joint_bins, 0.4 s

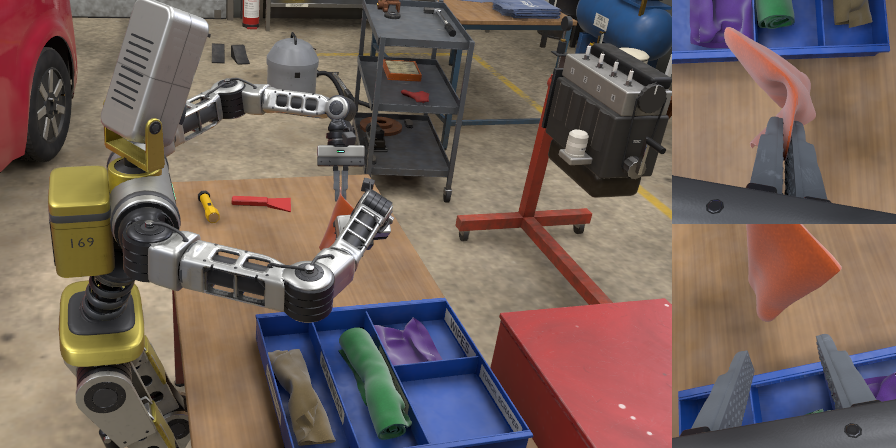R joints 88 37 -83 90 112 -61 -40, 498 -31 250, 5 65 -75, 100 -4 3, 52. L joints 101 38 -94 76 123 -81 -70, 516 133 277, -7 -47 -88, -96 28 -7, 4. Torso joints 433. Base. Camera -9 -1439 1130, 27 83 -49, 96 -27 7

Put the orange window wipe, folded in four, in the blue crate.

132 126 127 129 126 125 132 120 126 111 128 96 136 102 76 5 128 128 128 128
